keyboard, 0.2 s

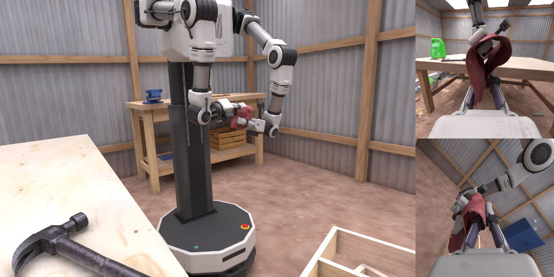R 129 101 991, 76 0 65, 43 -75 -50, 2. L 113 154 987, -72 -31 -62, -66 0 75, 6. Camera 1035, -1 22 98, 100 6 0

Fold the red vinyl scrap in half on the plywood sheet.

R> k1 l1 L> d2 f2 w2 i2 l3 z2
